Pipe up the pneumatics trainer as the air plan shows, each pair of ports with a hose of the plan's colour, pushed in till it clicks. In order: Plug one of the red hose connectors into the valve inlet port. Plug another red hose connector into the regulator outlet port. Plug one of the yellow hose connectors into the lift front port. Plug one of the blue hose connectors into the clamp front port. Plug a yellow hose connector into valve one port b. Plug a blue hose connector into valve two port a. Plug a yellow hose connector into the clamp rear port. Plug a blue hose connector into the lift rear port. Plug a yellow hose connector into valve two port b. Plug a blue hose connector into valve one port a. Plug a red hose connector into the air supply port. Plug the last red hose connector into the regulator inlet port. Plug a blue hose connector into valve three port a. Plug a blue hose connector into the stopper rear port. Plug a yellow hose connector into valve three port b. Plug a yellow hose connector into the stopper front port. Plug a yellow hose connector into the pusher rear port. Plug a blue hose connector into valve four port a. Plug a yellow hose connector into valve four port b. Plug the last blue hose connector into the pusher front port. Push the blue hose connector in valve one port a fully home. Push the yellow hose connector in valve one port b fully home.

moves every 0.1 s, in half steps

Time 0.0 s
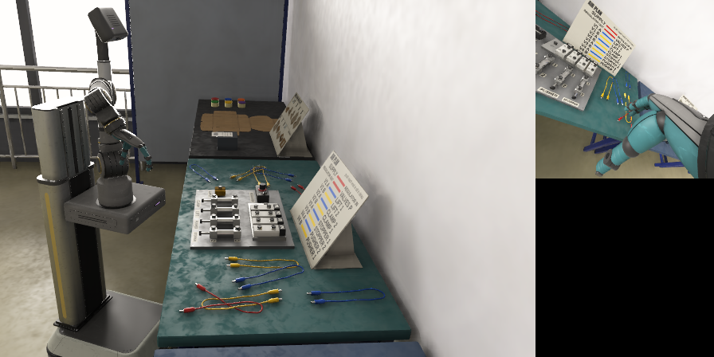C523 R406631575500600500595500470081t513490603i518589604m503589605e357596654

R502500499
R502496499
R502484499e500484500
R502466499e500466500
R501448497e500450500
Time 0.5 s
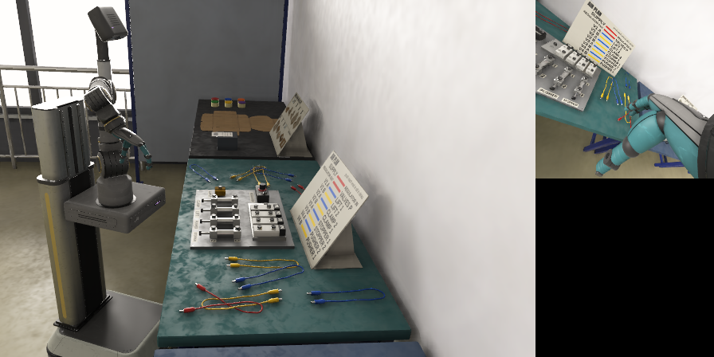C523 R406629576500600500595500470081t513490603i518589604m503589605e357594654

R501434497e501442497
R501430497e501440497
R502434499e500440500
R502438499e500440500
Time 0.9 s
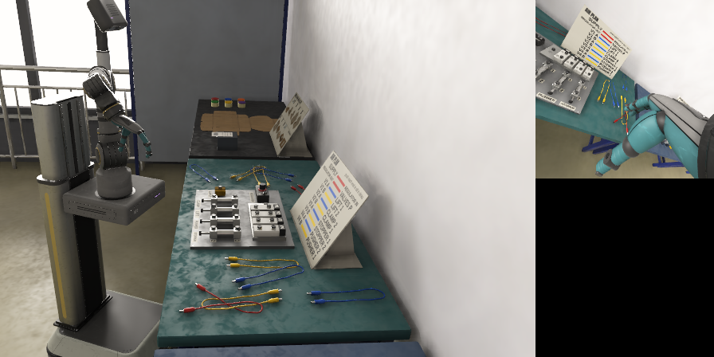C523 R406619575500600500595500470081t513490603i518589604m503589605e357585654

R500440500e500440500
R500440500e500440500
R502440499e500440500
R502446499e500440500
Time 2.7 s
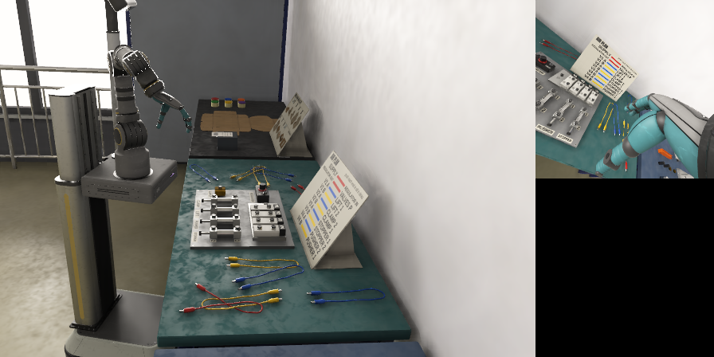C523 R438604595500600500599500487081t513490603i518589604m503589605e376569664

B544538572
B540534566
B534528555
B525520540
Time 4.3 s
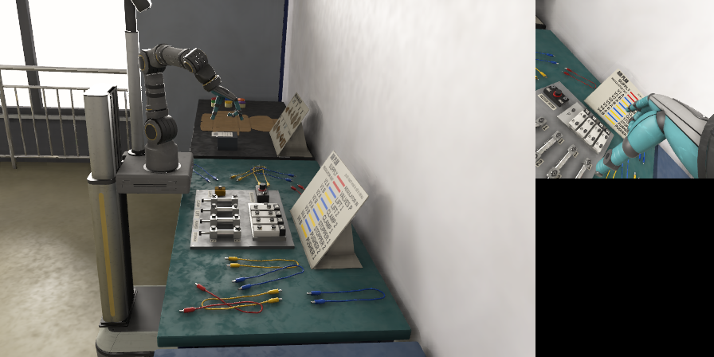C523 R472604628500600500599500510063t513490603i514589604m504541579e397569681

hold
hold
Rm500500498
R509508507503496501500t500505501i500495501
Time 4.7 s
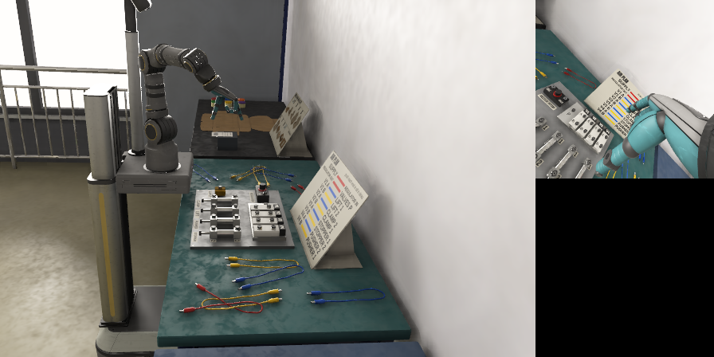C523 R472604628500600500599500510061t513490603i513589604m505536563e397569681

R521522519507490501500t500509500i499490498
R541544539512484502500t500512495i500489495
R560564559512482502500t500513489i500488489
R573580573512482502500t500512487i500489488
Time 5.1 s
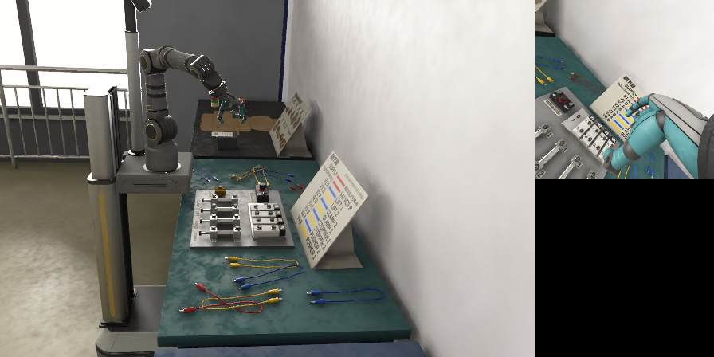C523 R478611634499600505598500518037t513505598i513573597m505537562e398569680

R579588584510484502500t500511491i500490492
R580592586510486502500t501511495i501490496
R581594587509486501500t501510498
R581594587507488501500t501505499i501495500
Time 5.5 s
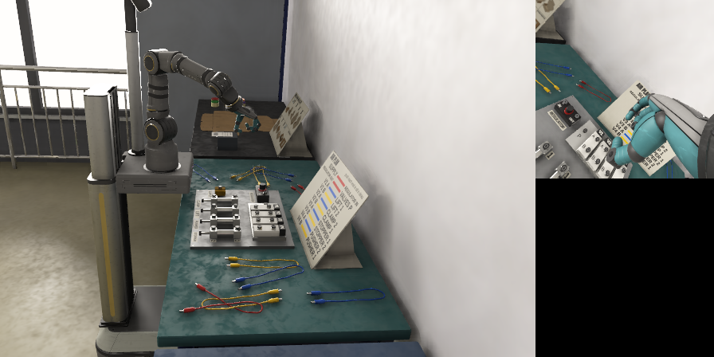C523 R490625647497599510597500525020t514517591i514562591m505537562e403569678

R583594587507488501500t500502500i500495500
R583594587507490501500i500496500
R582594585507490501500
R580596586507490501500t500503500
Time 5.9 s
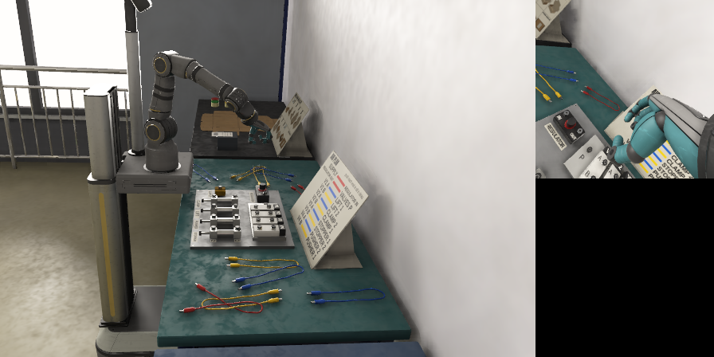C523 R503639661495599513595500531017t514518591i514558591m505537562e412570676

R580596586507490501500t500501499i500498499
R581596587507490501500t500507498i501493498m500500498
R582596585507490501500t500501500i500499500m500499500
R582596585504490500500t501505499i501496499m500500499
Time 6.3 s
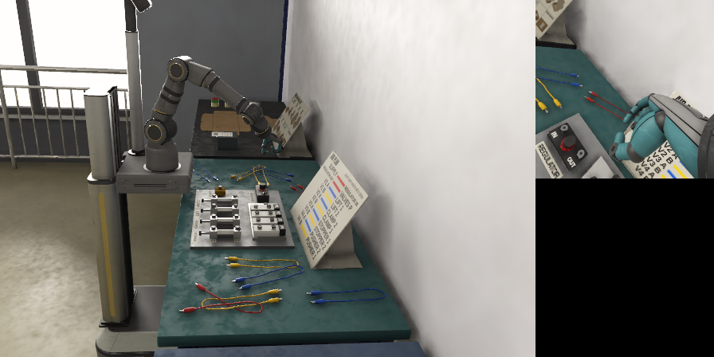C523 R515654674493598517593501536010t514522590i515554590m505536562e425573673

R582596585506490499500t500499501i499504501m500500501
R580596586507490501500
R580598586507490501500
R579598584507490501500t500499500
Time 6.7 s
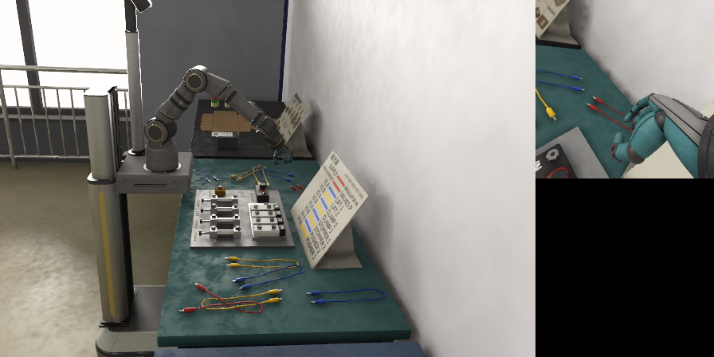C523 R527669687490598519591501542012t514522591i514557591m505536562e441581673

R578600582507488501500
R578598580507488501500
R573596575507488501500
R568592569507488501500
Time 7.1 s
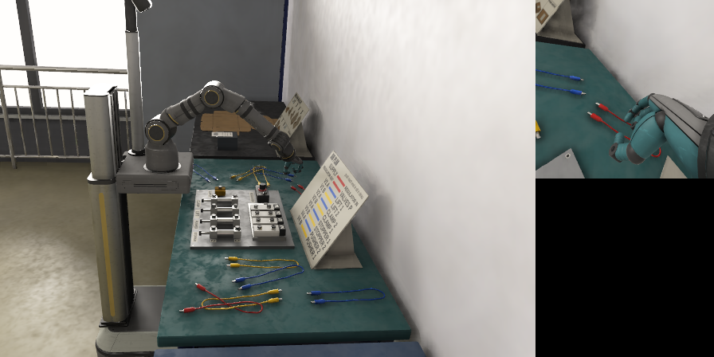C523 R538684700487597522588501547013t514522590i514557591m505536562e455595674

R557584558507488501500
R548574547508488503500
R537566536508488503500
R528552525
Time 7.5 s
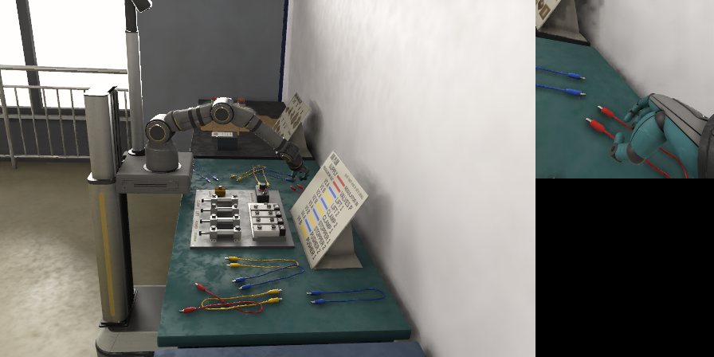C523 R545696707483595525585501553013t514522590i514557591m505536562e464611677

hold
R507514506502498499500
R503504501
hold
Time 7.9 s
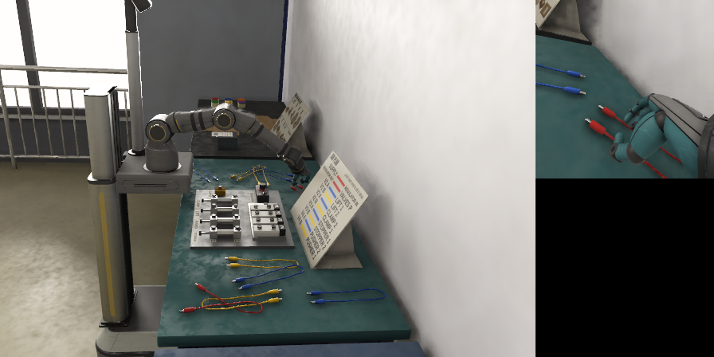C523 R547699709483595526584500554013t514522590i514557591m505536562e466617678

hold
hold
R490512513
R481526526
R474536535
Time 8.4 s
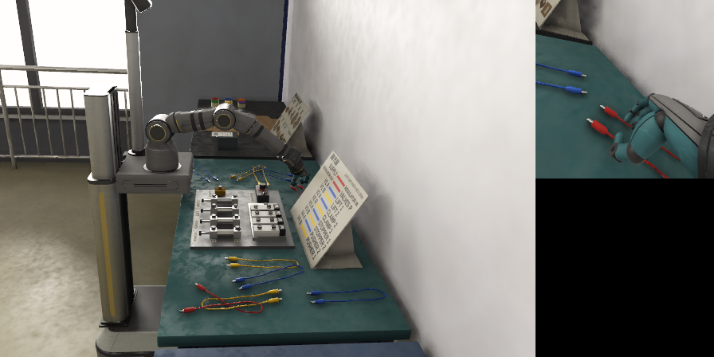C523 R546700710483595526584500555013t514522590i514557591m505536562e466617678

R475538533
R482538523
R489536515
R495526509
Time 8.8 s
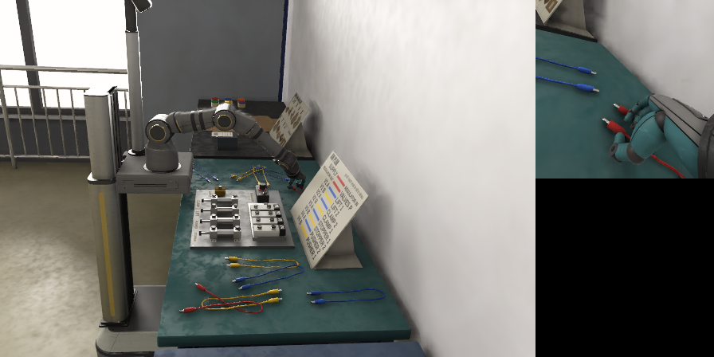C523 R543706715483595526584500555013t514522590i514557591m505536562e466618679

R497514503
hold
hold
hold
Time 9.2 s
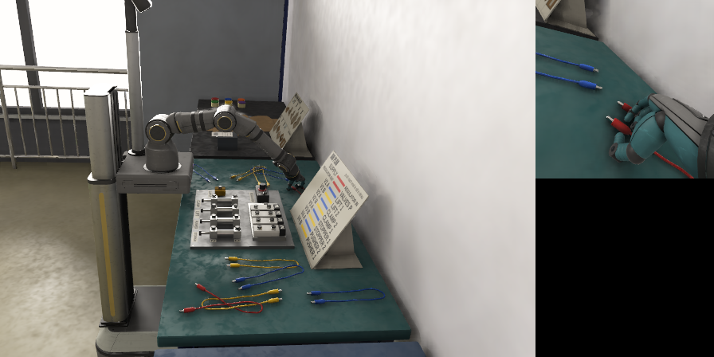C523 R542708715483595526584500554013t514522590i514557591m505536562e466619679

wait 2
R500500500
hold
R500502500
R500504500
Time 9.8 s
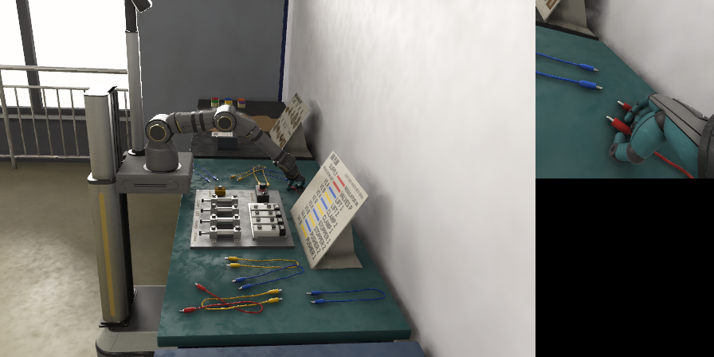C523 R542708715483595526584500554013t514522590i514557591m505536562e466620679

hold
R501504497
hold
R499504498
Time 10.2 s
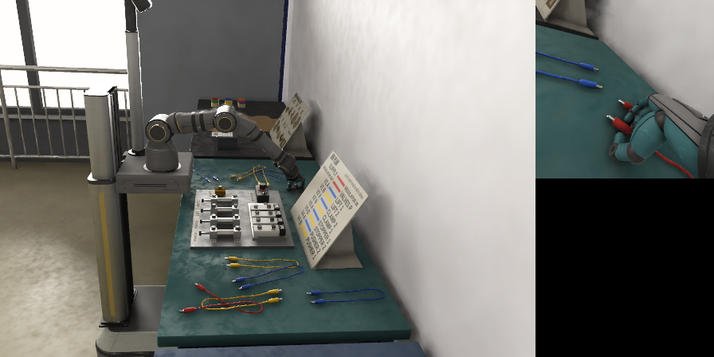C523 R542709715483595526584500554013t514522590i514557591m505536562e466620679

hold
R500506500
R500500500i500500501
Rt500499501
hold
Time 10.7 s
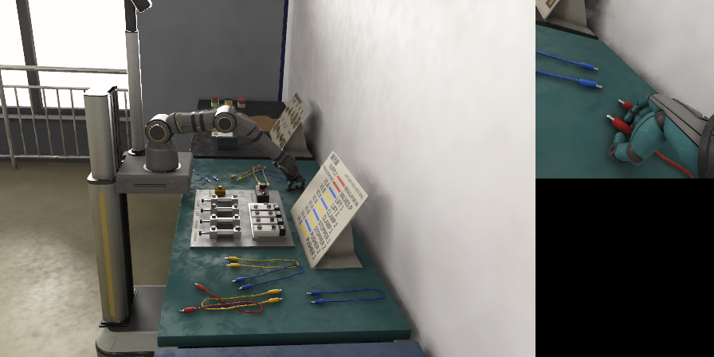C523 R542709715483595526584500554013t514522590i514557591m505536562e466620679

hold
hold
hold
Rt500505500i500495500
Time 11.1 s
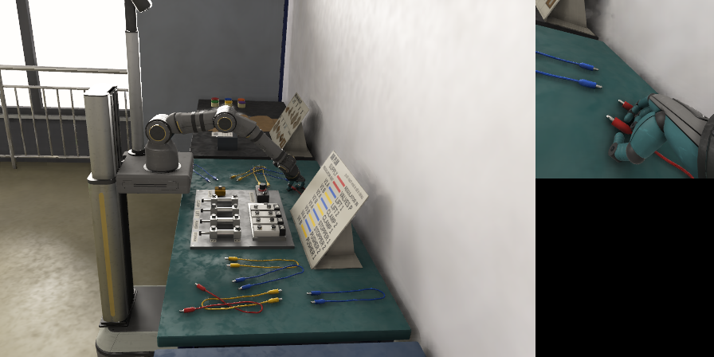C523 R543709715483595526584500554013t514522590i514557591m505536562e466620679

hold
hold
R500500500i501495500
Ri501495500
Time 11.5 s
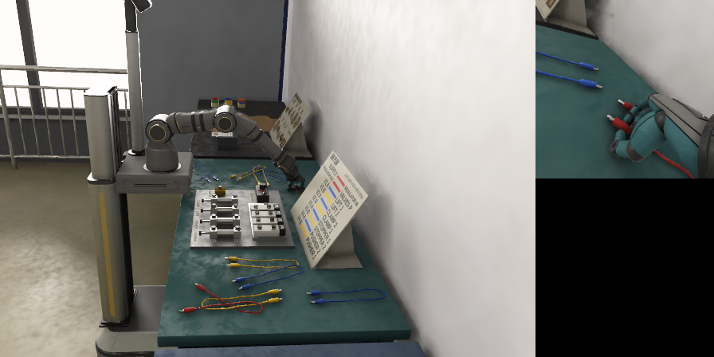C523 R542709715483595526584500554006t515526590i515552592m505536562e466620679

Rt500502500i501495500
Rt500502500i500495500
Rt500501499i500498499
Rt501507496i502493495m500500498
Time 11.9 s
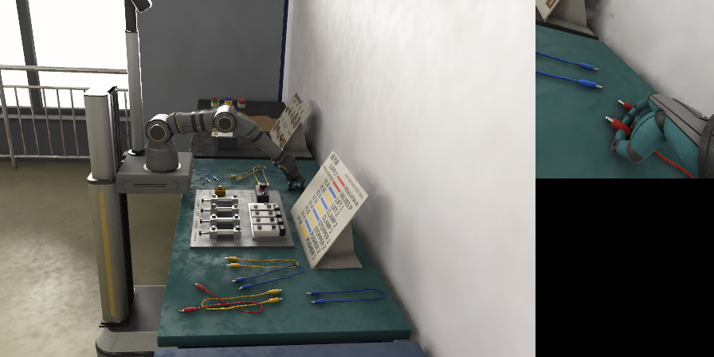C523 R542709715483595526584500554003t515527591i515548592m505536562e466620679

Rt502513492i503488491m500500497
Rt501514493i502488492
Rt501510496i501491496m500500497
Rt501506498i501494498m500500497
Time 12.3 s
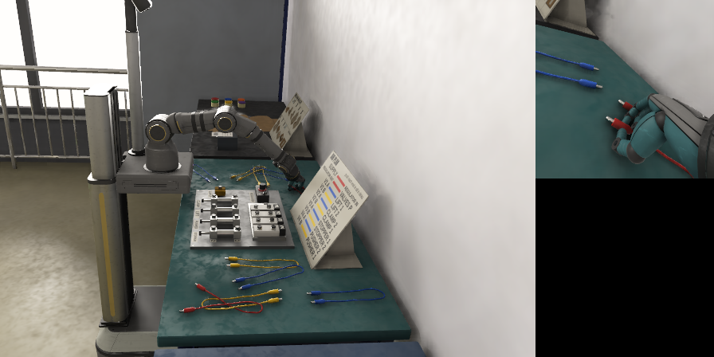C523 R542709715483595526584500554000t514528589i517547590m505537559e466620679

hold
Rm500500497
hold
hold
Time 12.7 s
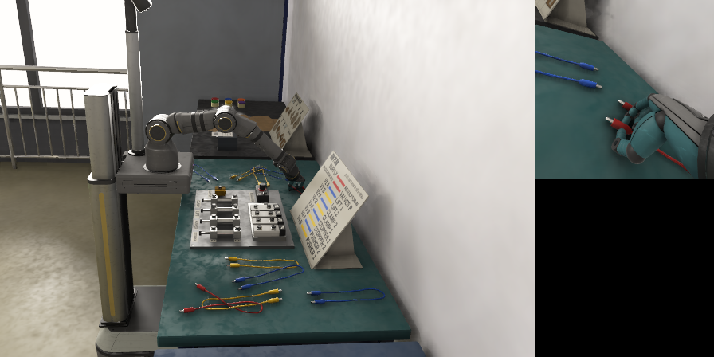C523 R542709715483595526584500554001t514528590i516547591m505537556e466620679

Rm500500498
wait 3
Rm500501499
hold
hold
R495472493494502496500
R491448489488504492500
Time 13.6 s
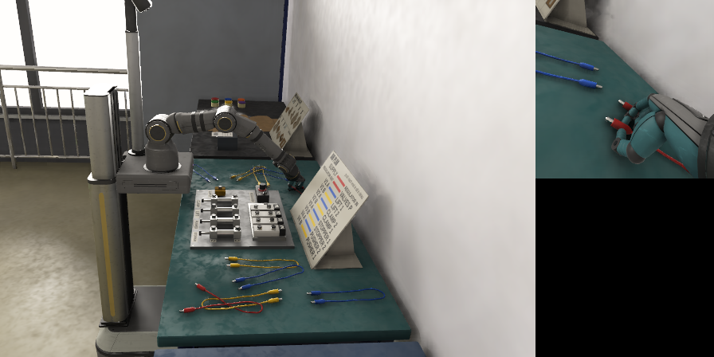C523 R542709715483595526584500554002t515528590i516547591m505538553e466620679

R484428478479506485500
R478426468467506479500t502507497i501493496
R470430456459506476500t502509496i501491495
R465434448457508475500t502511495i502490494
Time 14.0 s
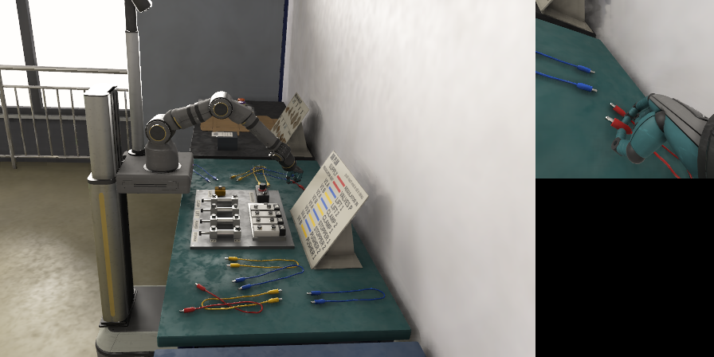C523 R540698711493599512586499551002t515528590i516547591m505538553e461604680

R460438437455508476500t502512494i502488493
R457442429455508476500t502514493i503487492
R453448420453508477500t502515492i503486491
R449454415452508475500
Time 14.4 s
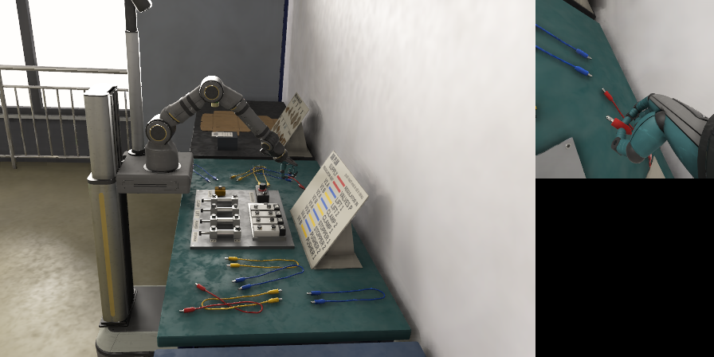C523 R534689700507599489588499548001t515528589i516546591m505538553e451591681

R447462412453510477500
R446468408451510477500
R447474405451510477500
R447480407451510477500
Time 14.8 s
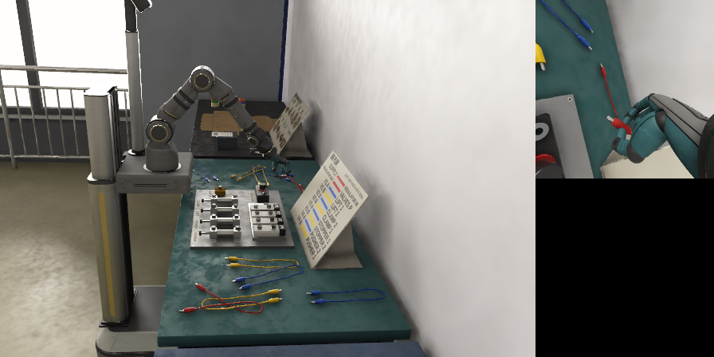C523 R527683686518592464590499543001t515529589i516546591m505538553e442582683

R447486407452508479500
R449492411450508480500e482488503
R451500415450508480500
R456508421450510480500
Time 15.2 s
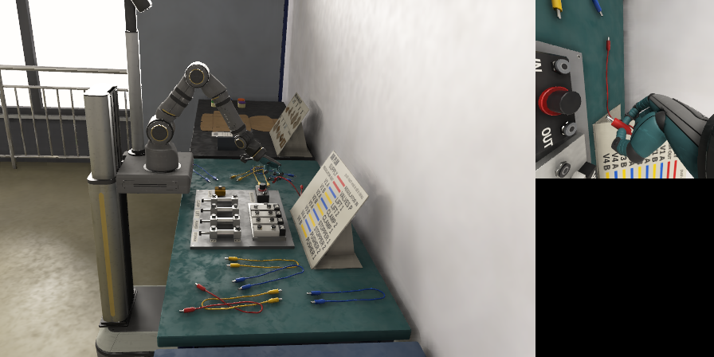C523 R519681671526577441592499540001t515529589i516546591m505538553e438579684

R459516428450510480500
R464520437451510482500
R471526447454508483500
R478530457457508486500
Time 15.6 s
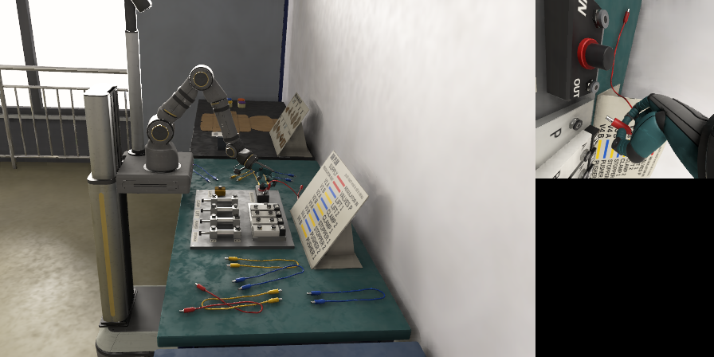C523 R513683660529556423594500535001t515529589i516546591m505538553e443583686

R483536470467506488500
R488540477475504491500t502511495i502490494
R493532488484502494500t501506498i501494497m500501499
hold
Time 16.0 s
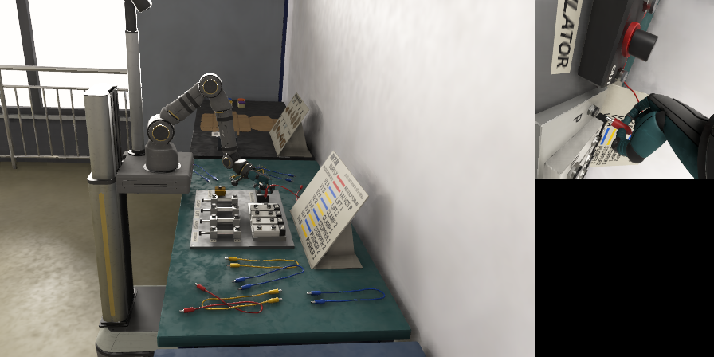C523 R511688656530542414595500533001t515528590i516546591m505538553e451591689

R498508496
hold
hold
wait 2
R504502498501502497500
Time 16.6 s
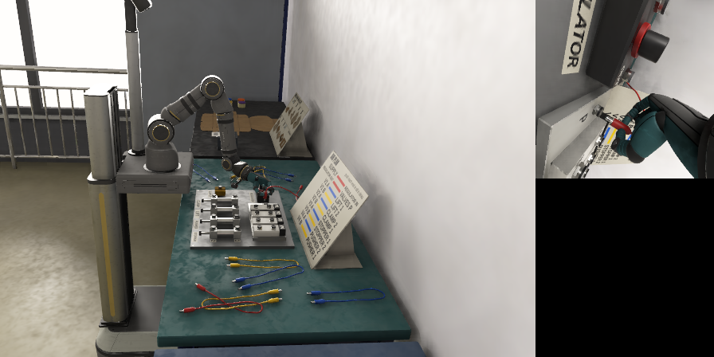C523 R511689655530540413595500532002t515528590i516547591m505539552e452592690

R506506498503502492500
R507510497
R507512497503502492500
hold
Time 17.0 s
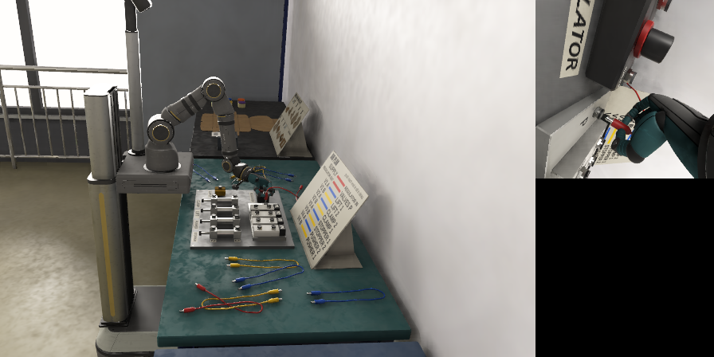C523 R512690655530540414595496532002t515528590i516547591m505539552e453594690

R501506497501500497500
hold
hold
hold
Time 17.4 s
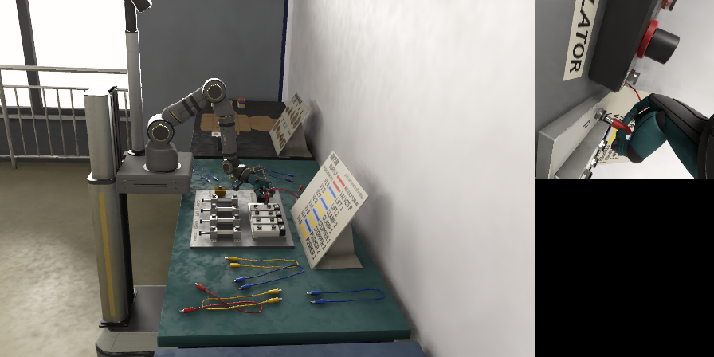C523 R512691655531540414595495531002t515528590i516547591m505539552e454595690

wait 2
R501500497500502500500
R502502499
hold
R502504499
R500504500
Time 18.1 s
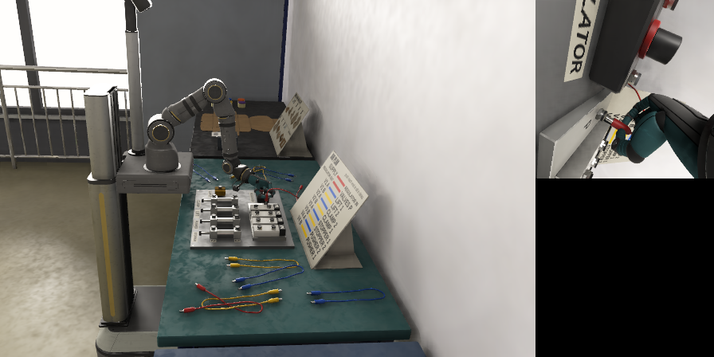C523 R512692655530540414595495531002t515528590i516547591m505539552e454595690

R500506500
hold
R500504500
R500504500
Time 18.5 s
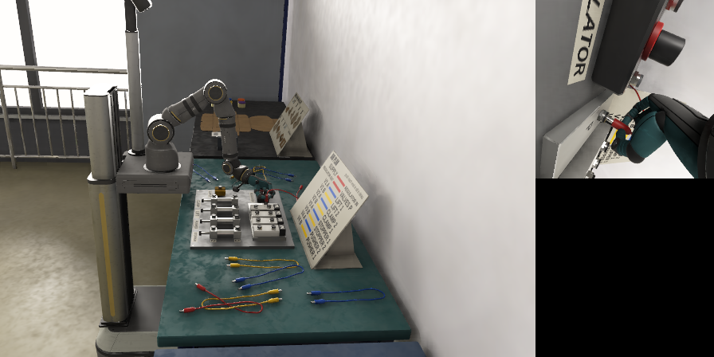C523 R512692655530540414595495531002t515528590i516547591m505539552e455596690

hold
hold
hold
R501502497t502509495i502491495m500499501
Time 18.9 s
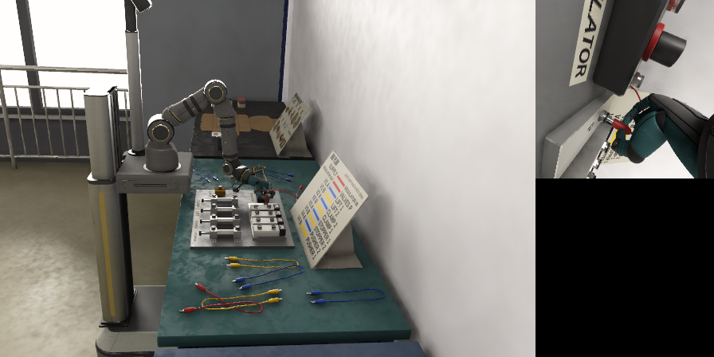C523 R512693655530540414595495531002t515528590i516547591m505539552e455596690

Rt502511495i502490494
R498502501t502513494i501488493
R495504504t502514493i500487491
R495502509t502512494i501488492
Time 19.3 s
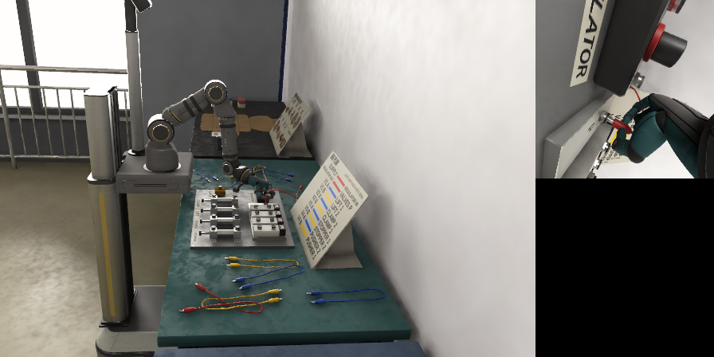C523 R512693655530540414595495531001t515529590i516547591m505538553e455596690

R497502508t503510495i502490494
R499502507t503512494i502489493
Rt503513493i503487492
Rt503515492i503486491
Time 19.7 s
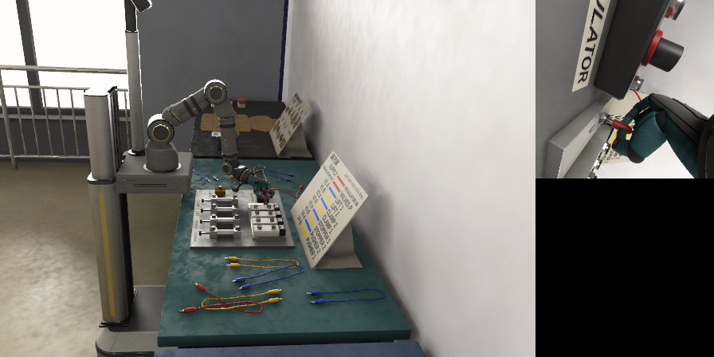C523 R511693656530540413595495530001t515529590i516547591m505538553e455597691

hold
hold
R500500500504500500500t504518489i504483488
R500500500507500501500t504519489
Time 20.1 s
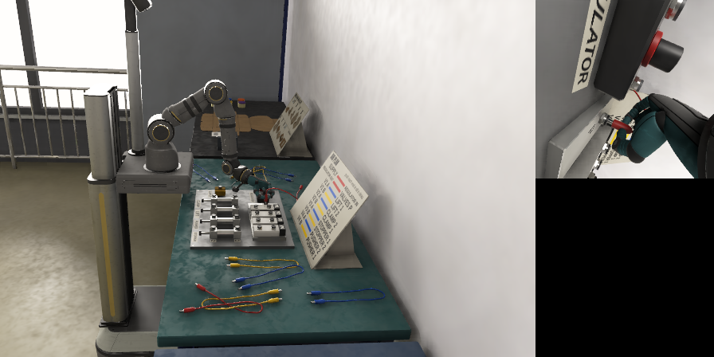C523 R511693656530540414595495530001t514529590i516546591m505538553e455597691

R501500497510500502500t504520488i504481487
R501502497510498502500
R501504497
R502508499
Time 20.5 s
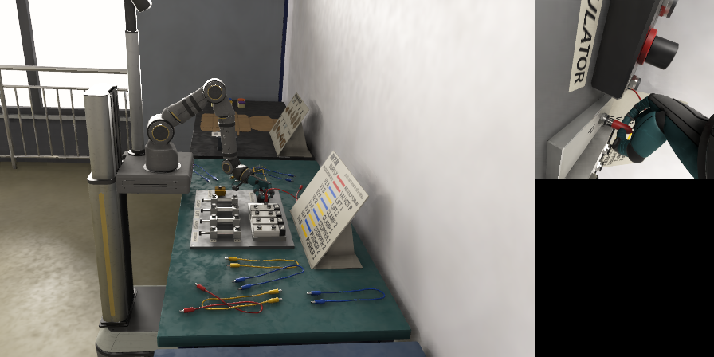C523 R511693656530545416595494531000t514529590i516546591m505538553e454595690

R500512500503500501500
R500514500
R500516500
R500516500
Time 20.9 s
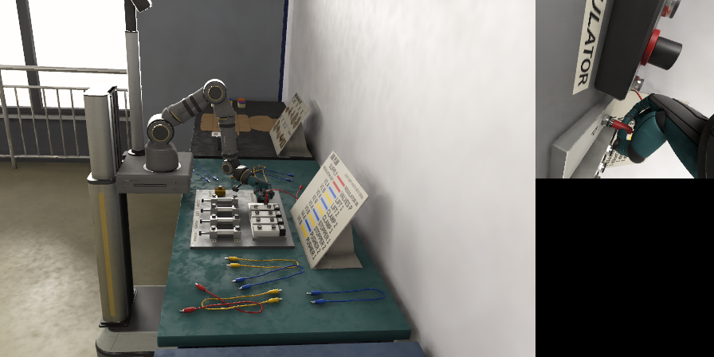C523 R511694656530545416595494530000t513529590i516546592m505538553e455596690

R500514500
hold
hold
hold
R500502500
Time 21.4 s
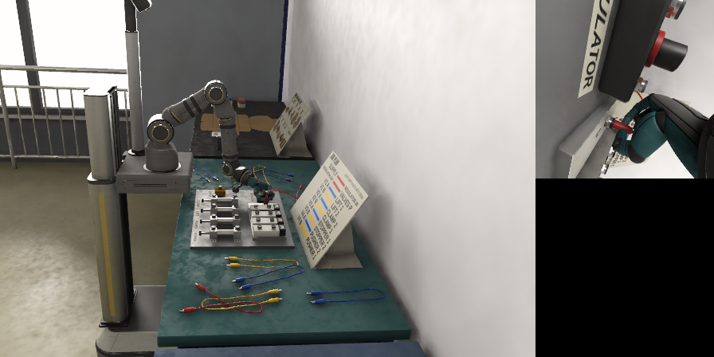C523 R511695656530546416595494530000t513529590i516546592m505538553e456597690

R500498500
R500494500
R500492500
hold
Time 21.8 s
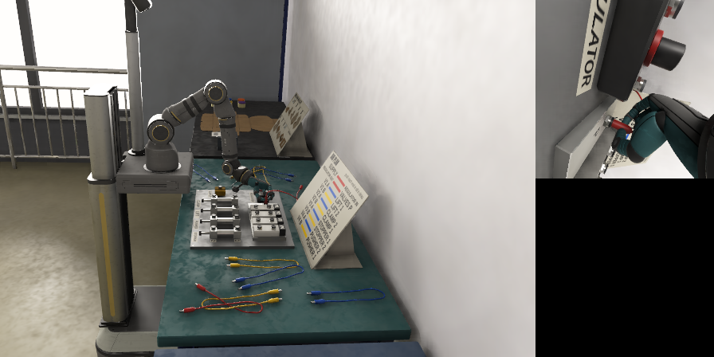C523 R511695656530546416595494530000t515529590i516546592m505538553e455596690

hold
hold
R500500500
hold
hold
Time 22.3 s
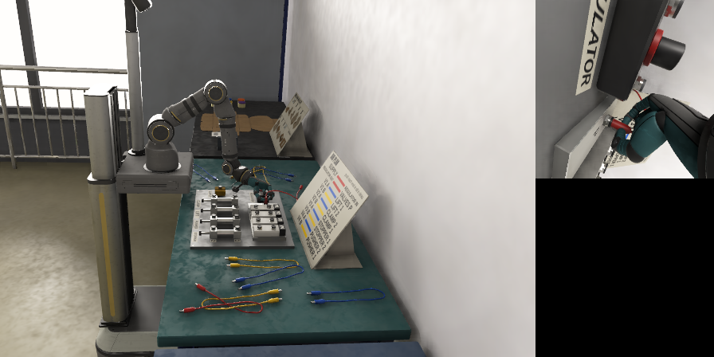C523 R511695656530545416595494531001t515529590i516546592m505538553e455596690

hold
Rt503518489i503484489
R500498500t501508496i501493496
R501496502t500499500i500499500
Rt500499500i500501500
R500496500t500498500i500501500
Rt500499499i500502499
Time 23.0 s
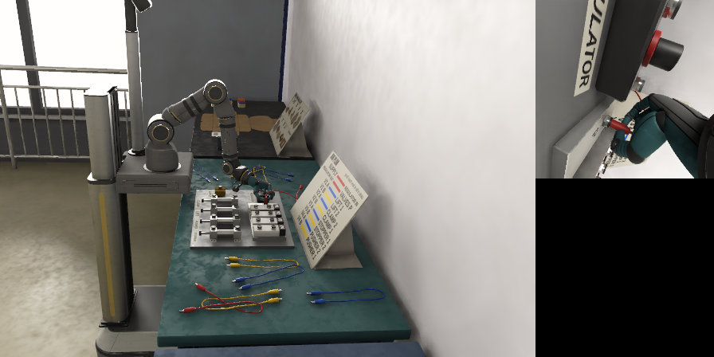C523 R511695656530546416595494531004t515526591i515548592m505538553e455596690

Rt500496499i500505499
Rt499492500i499511499m500499504
Rt499494501i499509500m500500505
Rt499499500i499505500m500500505
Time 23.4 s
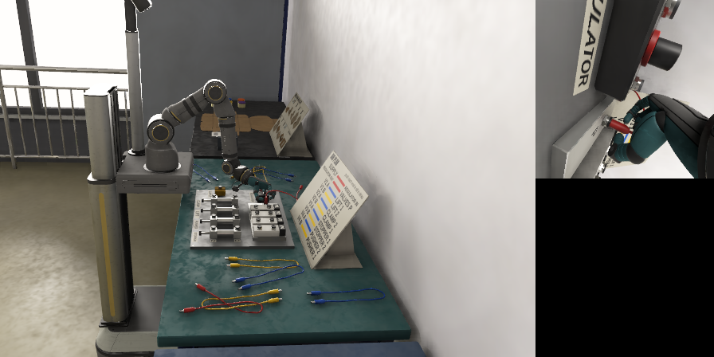C523 R511694656530546416595494531015t514520591i515557591m505537556e455596690

Rt500502500m500500505
Rm500500504
Rm500500504
Rm500500502
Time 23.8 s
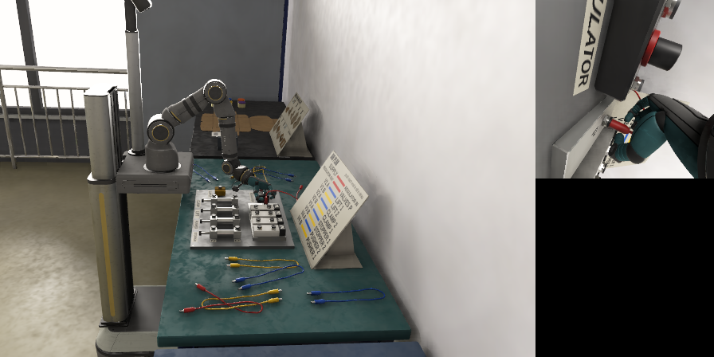C523 R511694656530546416595494530013t514521591i514558591m505537562e455596690

R500500500
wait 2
R494482518
R488460533
R485432546505502502500
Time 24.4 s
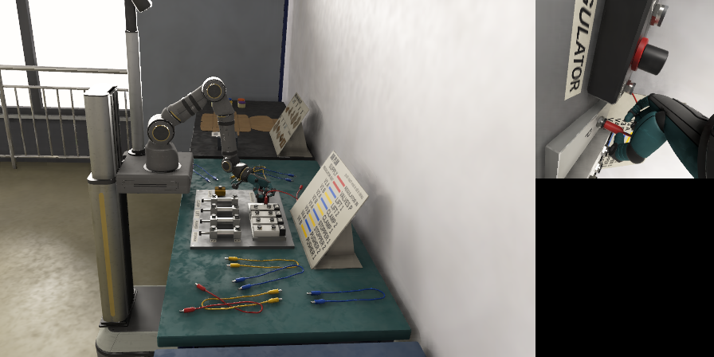C523 R510691659530546416595494531013t514522591i514558591m505537562e453594690

R485418546510504504500
R493426535521508508500
R504448524533512510500
R515468520540514513500
